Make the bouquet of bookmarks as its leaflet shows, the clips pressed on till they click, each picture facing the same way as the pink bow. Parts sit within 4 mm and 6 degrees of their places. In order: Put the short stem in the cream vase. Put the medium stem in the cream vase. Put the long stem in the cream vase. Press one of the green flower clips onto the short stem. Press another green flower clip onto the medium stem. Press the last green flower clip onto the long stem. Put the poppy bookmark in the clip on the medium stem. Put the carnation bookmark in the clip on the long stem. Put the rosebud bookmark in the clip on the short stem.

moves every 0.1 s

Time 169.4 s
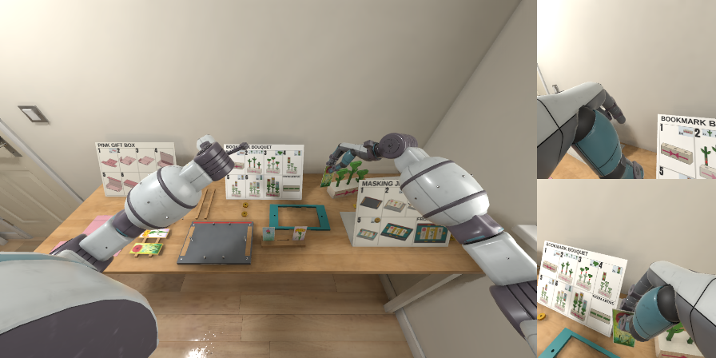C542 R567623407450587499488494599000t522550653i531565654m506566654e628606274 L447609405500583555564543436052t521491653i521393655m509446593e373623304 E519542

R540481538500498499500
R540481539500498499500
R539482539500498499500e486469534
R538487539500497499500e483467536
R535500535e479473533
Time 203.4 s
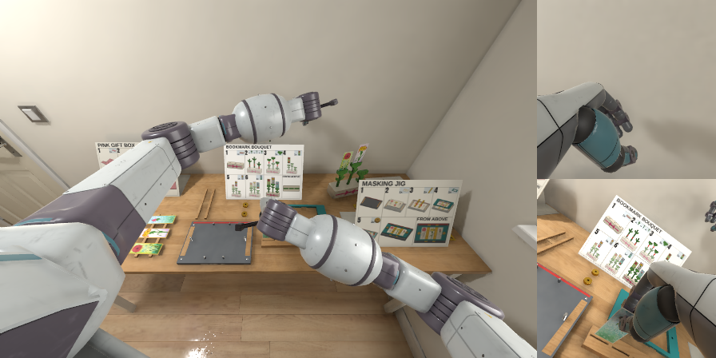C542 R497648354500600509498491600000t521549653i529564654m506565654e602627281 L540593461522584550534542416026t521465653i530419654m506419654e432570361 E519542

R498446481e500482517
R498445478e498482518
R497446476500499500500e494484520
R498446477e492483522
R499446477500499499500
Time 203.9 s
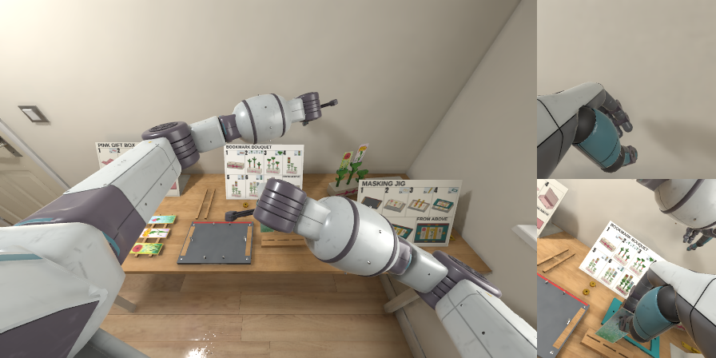C542 R496620342499599510496490599000t521549653i529564654m506565654e601618290 L540593461522584550534542416026t521465653i530419654m506419654e432570361 E519542

R501445478e495469528
R506445481500499499500e509446532 L500499500
R514446486e524427529
R525450496499499499500e539420515
R535456505e551419498
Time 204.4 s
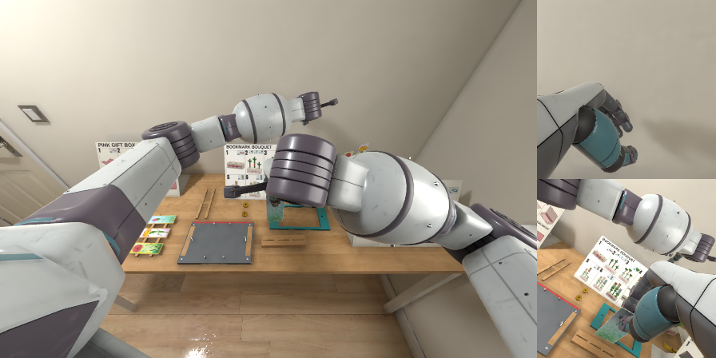C542 R504593336500599511494489599000t521549653i529564654m506565654e609590303 L540593461522584550534542416026t521465653i530419654m506419654e432570361 E519542

R544467515499499500500e560424480
R548477522e558444467
R550486528500499501500e548473461
R550492531e539492461
R549498533e532501463
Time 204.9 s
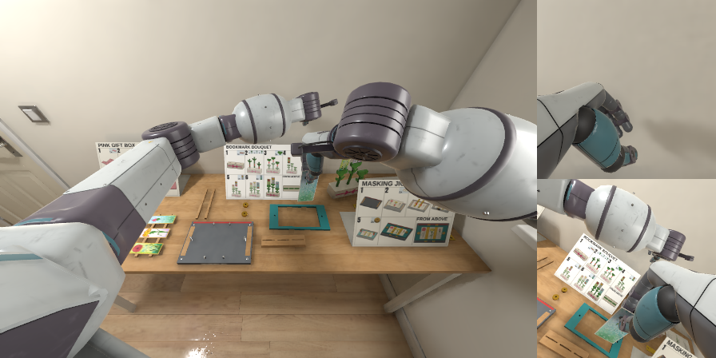C542 R526584347500599511493489599000t521549653i529564654m506565654e635566287 L540593461522584550534542416026t521465653i530419654m506419654e432570362 E519542

R549499534501499500500e525509467
R549499533e520510469
R548502532e518507472
R548499533501499500500
R548500533
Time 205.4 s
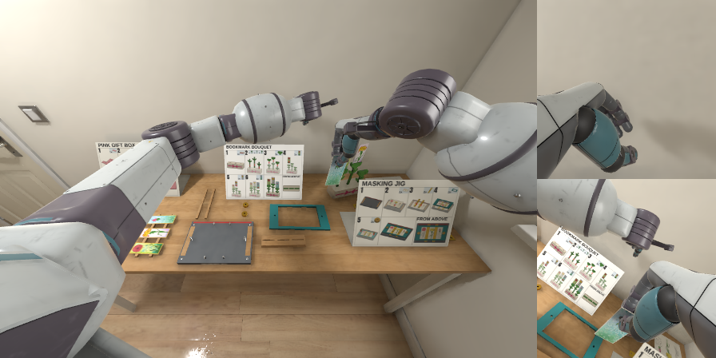C542 R554584367500599511491489599000t521549653i529564654m506565654e646569272 L540593461522584550534542416026t521465653i530419654m506419654e432570362 E519542

R548502532501499500500
R548501533
R548499533e508497488
R548500533501500500500e506496491
R548500532501499500500
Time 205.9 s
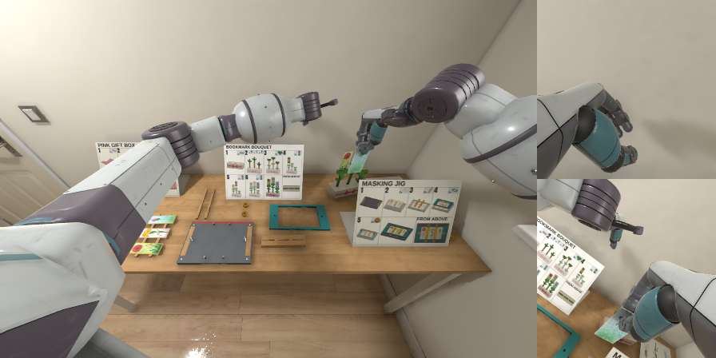C542 R579584384500599512490488599000t521549653i529564654m506565654e650568265 L540593461522584550534542416026t521465653i530419654m506419654e432570361 E519542

R548500532502499500500
R548501533
R547502534
R546503535501499499500
R544505536e494497511
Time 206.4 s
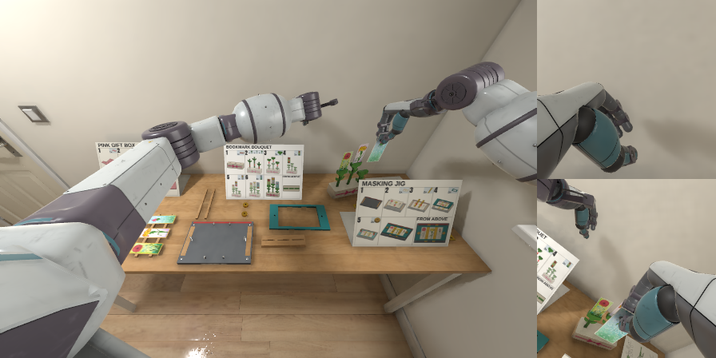C542 R605585402500599513488487598000t521549653i529564654m506565654e649568267 L540593461522584550534542416026t521465653i530419654m506419654e432570361 E519542

R542509538e491498515
R539512539502499500500e488500520
R533519541e484504524
R528525543e480505528
R518532544501500499500
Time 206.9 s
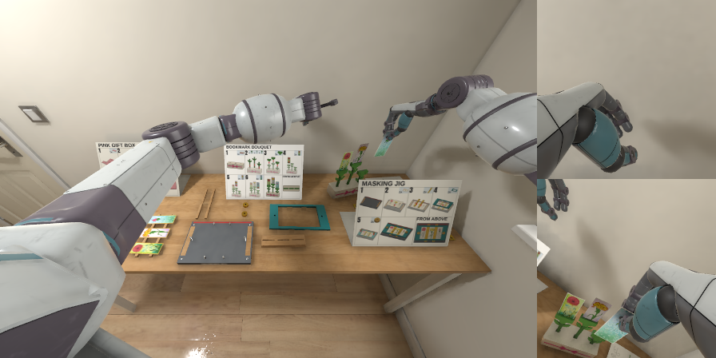C542 R623595423498599514487486598000t521549653i529564654m506565654e641569279 L540593461521584550534542416026t521465653i530419654m506419654e432570362 E519542

R510537543501499498500
R504541541
R502544538502499499500
R500548530
R499549521
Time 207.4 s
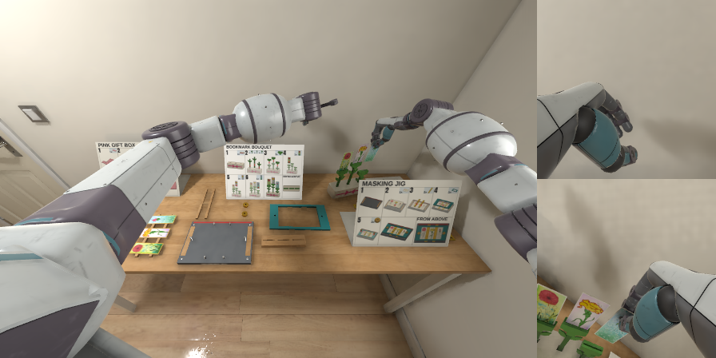C542 R626618441499599515485485598000t521549653i529564654m506565654e625574295 L540593461522584550534542416026t521465653i530419654m506419654e432570361 E519542

R499532511
R499512504
hold
R498500499
hold
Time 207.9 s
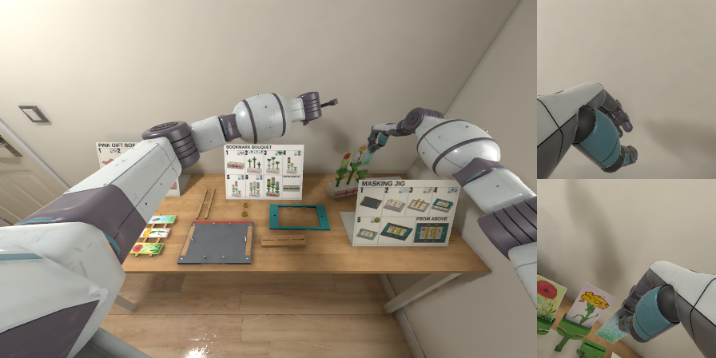C542 R626623444499599516485485598000t521549653i529564654m506565654e621577298 L540593461522584550534542416026t521465653i530419654m506419654e432570362 E519542

hold
hold
R499500501
hold
R499500500
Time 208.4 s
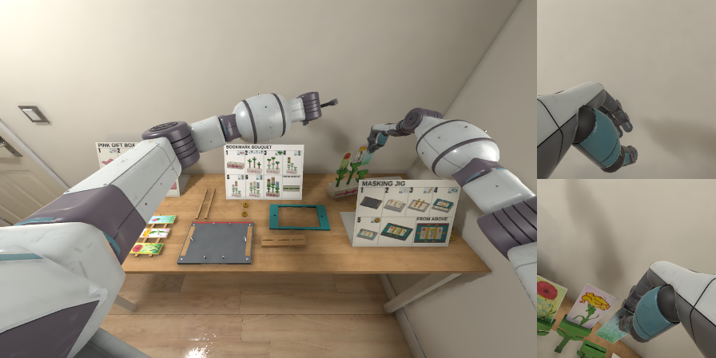C542 R626623444500599516485485598000t521549653i529564654m506565654e621577298 L540593461522584550534542416026t521465653i530419654m506419654e432570362 E519542

hold
hold
R501507499497495500500
R501512498495491501500
R500514498
R500513498499498500500
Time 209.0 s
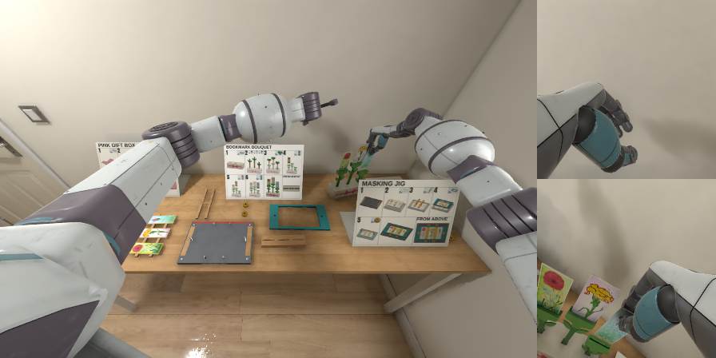C542 R626627443498599511477488597000t521549653i529564654m506565654e617577301 L540593461522584550534542416026t521465653i530419654m506419654e432570361 E519542

R500508498
R501501499
hold
hold
hold
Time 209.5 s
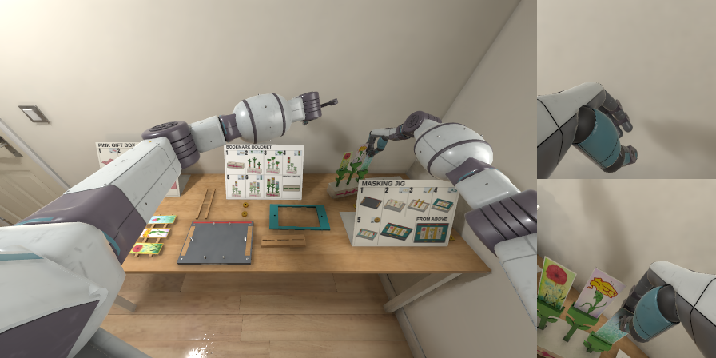C542 R626629442498599511477489597000t521549653i529564654m506565654e617578301 L540593461522584550534542416026t521465653i530419654m506419654e432570362 E519542

hold
hold
hold
R500499499
hold
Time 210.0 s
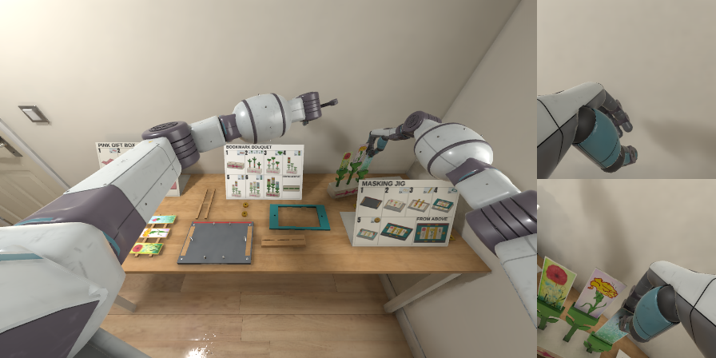C542 R626629442498599511477489597000t521549653i529564654m506565654e617578301 L540593461522584550534542416026t521465653i530419654m506419654e432570362 E519542

hold
Rt506533484i499476488m501488493
R500502500
R500504500
R500505500
R500505500
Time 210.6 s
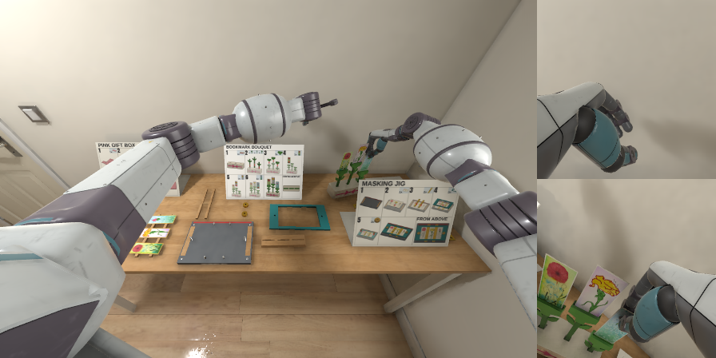C542 R626631442498599511477489597000t522549653i530564654m507565654e617579301 L540593461522584550534542416026t521465653i530419654m506419654e432570362 E519542

R500506500
R500507500
R500506501e498498502
R500506501e498498502
R500505500e499501502
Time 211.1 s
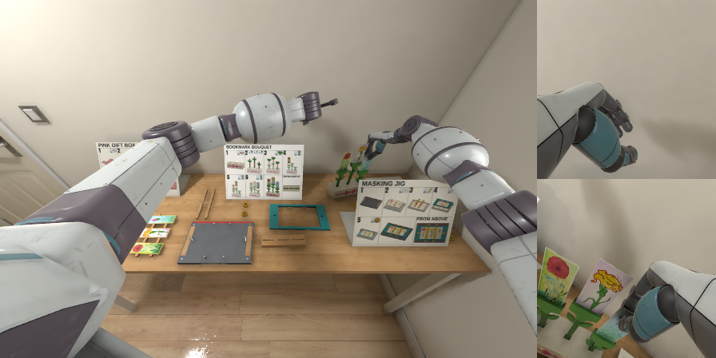C542 R626634443498599511477489597000t522549653i530564654m507565654e616579302 L540593461522584550534542416026t521465653i530419654m506419654e432570362 E519542

R499507499e499503501
R500507500e499502502
R500505501500500500500e498501502
Re498502502
hold
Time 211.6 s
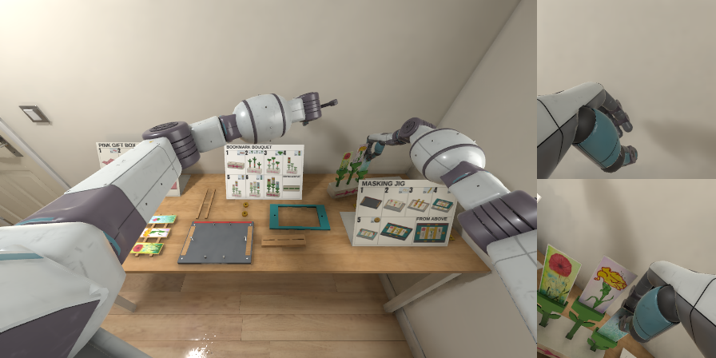C542 R626635443498599511477489597000t522549652i530564654m507565654e615579303 L540594461522584550534542416026t521465653i530419654m506419654e432570362 E519542

R501500500 L501499501
hold
hold
hold
L499499500
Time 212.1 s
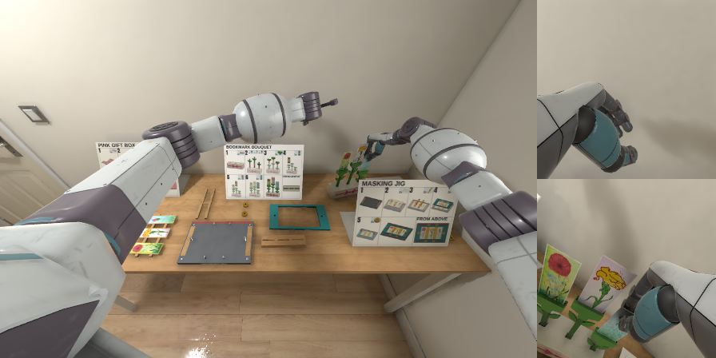C542 R626635443498599511477489597000t522549652i530564654m507565654e616579302 L540593461522584550534542416026t521465653i530419654m506419654e432570362 E519542

hold
Rt503517494i499488495m500494497
R501501500t500501500i500499500m500499500
Rt500499500i500501500m500501500
hold
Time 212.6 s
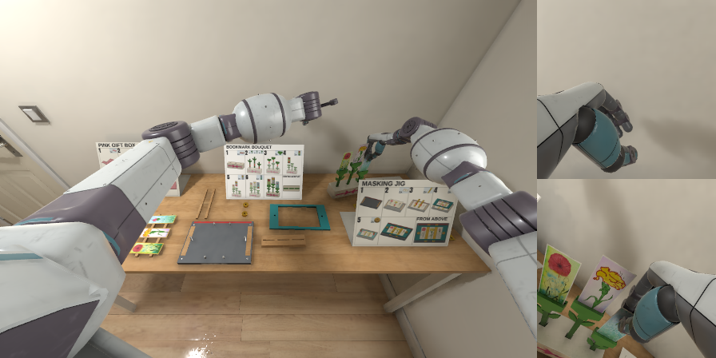C542 R626635443498599511477489597000t521547653i530566655m506566654e616579302 L540593461522584550534542416026t521465653i530419654m506419654e432570362 E519542

Rt500500499i500501499m500501499
Rm500501500
Rt500496500i500505500m500506500
Rt500491500i500512500m500510500
Rt500488500i500514500m500512500
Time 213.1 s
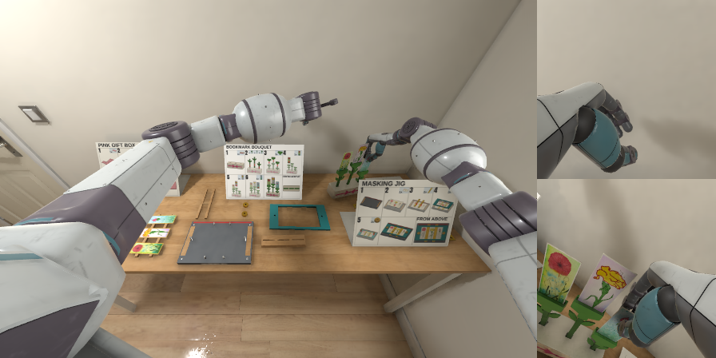C542 R626635442498599511477489597013t521541653i530574654m506574654e616579302 L540593461522584550534542416026t521465653i530419654m506419654e432570361 E519542

Rt500491500m500509500
Rt500496501m499505501
hold
R500497500
R500492499
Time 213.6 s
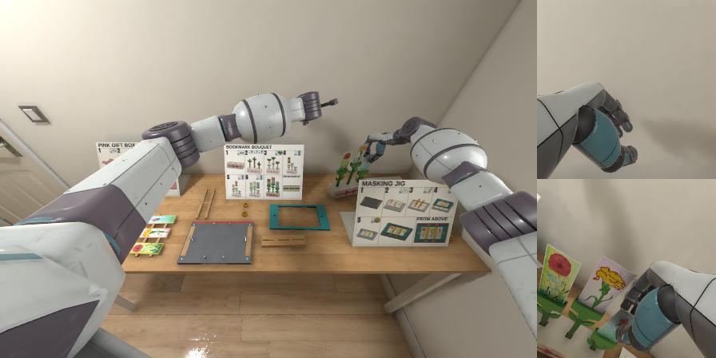C542 R626634442498599511477489597027t521534654i530581654m506581655e616579302 L540593461522584550534542416026t521465653i530419654m506419654e432570361 E519542

R500482499
R500473498
R504466492
R510465481
R515468470t500497500i500503501m500503500
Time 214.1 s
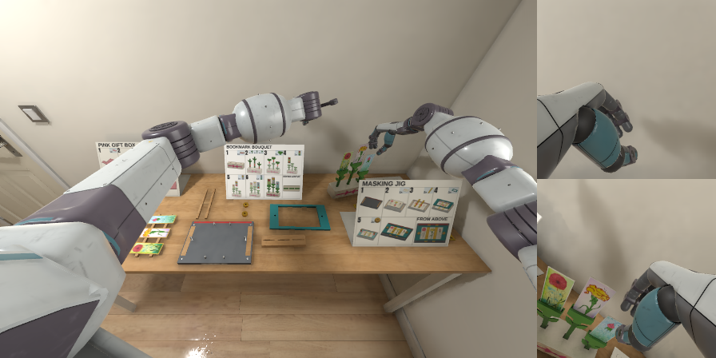C542 R629619437499599511477489597027t521535654i530581654m505581655e623576297 L540593461522584550534542416026t521465653i530419654m506419654e432570361 E519542

R518472464t500494500i500506501m500506500e536494466
R520476461t500491500i500509500m500509500e535494464
R520478460t500489500i500510500m500510500
R519483459t500489500i500511500m500511500
R520483459t500492500
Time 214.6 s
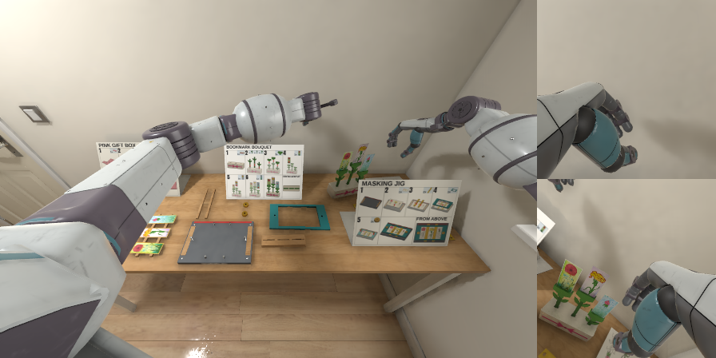C542 R638607417499599512477488597055t521521654i530596655m505596655e641574277 L540594461522584550534542416026t521465653i530419654m506419654e432570362 E519542

R517486468
R509494484
R501500496
hold
hold
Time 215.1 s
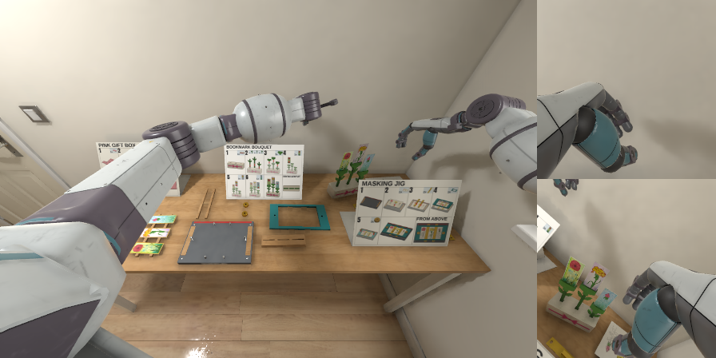C542 R642604411498599511477489597059t521518654i530598655m505598655e646574269 L540593461522584550534542416026t521465653i530419654m506419654e432570361 E519542

hold
hold
R501500498
R501500499
hold
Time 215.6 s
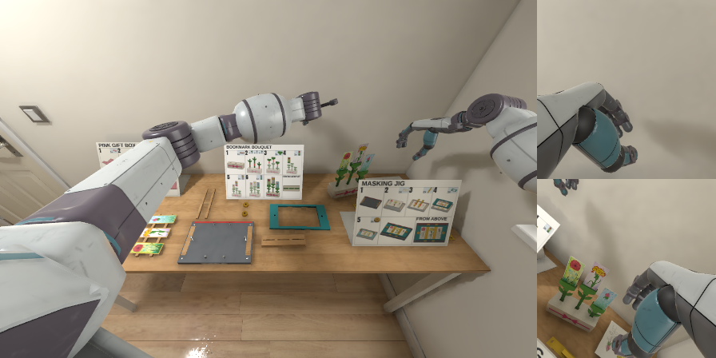C542 R642604410498599511477489597059t521518654i530598655m505598655e646574270 L540593462522584550534542416026t521465653i530419654m506419654e432570362 E519542

hold
hold
hold
hold
hold
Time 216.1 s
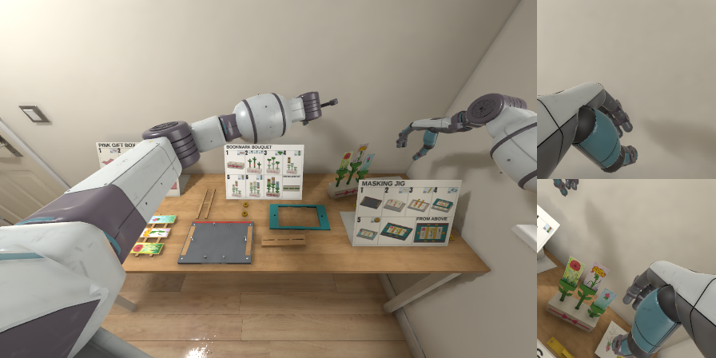C542 R642604410498599511477489597059t521518654i530598655m505598655e646574270 L540593462522584550534542416026t521465653i530419654m506419654e432570362 E519542

hold
hold
hold
hold
hold
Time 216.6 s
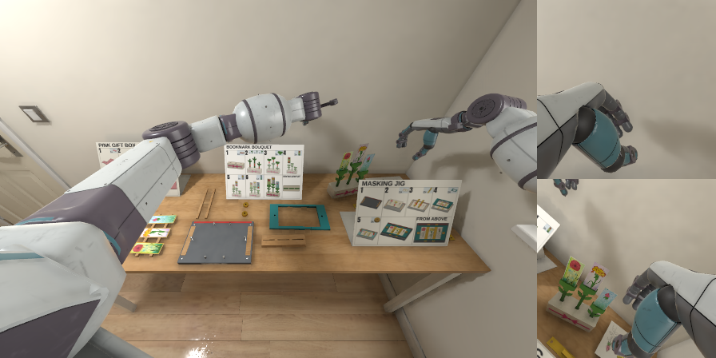C542 R642604410498599511477489597059t521518654i530598655m505598655e646574270 L540593462522584550534542416026t521465653i530419654m506419654e432570362 E519542

done
